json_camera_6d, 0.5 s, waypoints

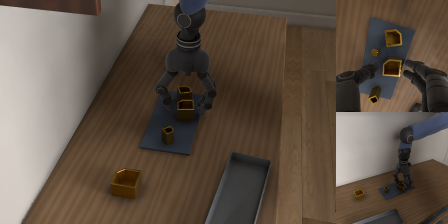R 48 -22 1316, -1 79 61, 100 1 1, 63, tips 0 -43 177, 15 42 178, -15 42 178. Camera 833, 1 -79 -61
{"arm": {"position": [0.048, -0.022, 1.316], "rotation": [-0.003, -0.608, 0.794, 1.000, 0.008, 0.010], "gripper": 0.063, "thumb": [0.000, -0.043, 0.177], "index": [0.015, 0.042, 0.178], "middle": [-0.015, 0.042, 0.178]}}

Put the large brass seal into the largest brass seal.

{"arm": {"position": [0.048, -0.022, 1.316], "rotation": [-0.003, -0.607, 0.795, 1.000, 0.010, 0.011], "gripper": 0.052, "thumb": [0.000, -0.038, 0.177], "index": [0.015, 0.037, 0.178], "middle": [-0.015, 0.037, 0.178]}}
